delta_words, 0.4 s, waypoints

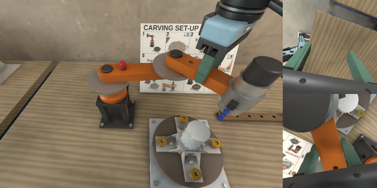R 153 191 225, 0 100 0, -75 0 -66, 43. L -484 262 57, 0 100 0, -7 0 100, 72. Base. Head 0 50. Camera 468, 0 77 64, 100 0 0

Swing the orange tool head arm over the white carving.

R left 24 up 1 near 15 cw 16 close 10 L right 0 B500500500 E501500
